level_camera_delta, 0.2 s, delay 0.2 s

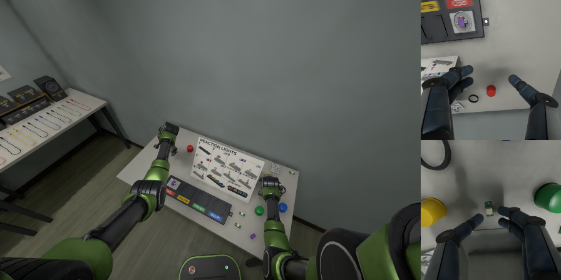R 329 952 404, 0 100 0, -45 0 -89, 24, tips 0 -21 146, 12 20 146, -12 20 146. L -261 788 599, 0 100 0, -79 0 61, 62, tips 0 40 145, 12 -39 146, -12 -39 146. Base. Camera 995, 0 75 66, 100 0 0

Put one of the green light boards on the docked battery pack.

R503507501500500500499t500500500i500500500m500500500 L500500499500500500501t500500499 B500500500
